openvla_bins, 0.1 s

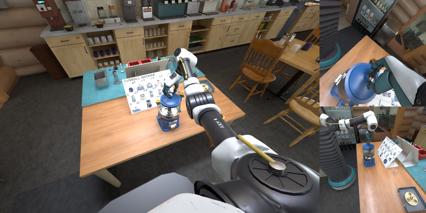R 70 -82 774, 1 67 74, -92 29 -26, 26, tips 15 26 125, 23 67 125, 6 67 125, -10 40 66, -21 39 60. Base. Head -25 48. Camera 839, 0 -67 -75

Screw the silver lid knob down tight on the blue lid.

128 128 128 128 135 136 22 129 133 126 128 126 127 127 125 127 128 128 127 129 127 127 128 128 128 128 128
